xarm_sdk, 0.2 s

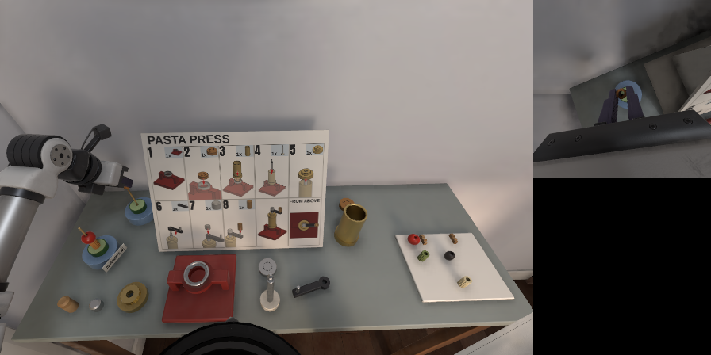R 778 158 957, 45 -24 -86, -47 -88 0, 16. Base. Camera 245 -28 1437, 64 -24 -73, -35 -94 0
arm.set_servo_cartesian([777.8, 157.7, 956.7, -179.8, -30.4, -28.3])
arm.set_gripper_position(126)
base.move(0.0, 0.0, 0.0)

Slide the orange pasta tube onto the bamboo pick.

arm.set_servo_cartesian([776.8, 158.0, 947.8, -179.8, -30.3, -28.3])
arm.set_gripper_position(102)
base.move(-0.3, -0.1, 0.0)
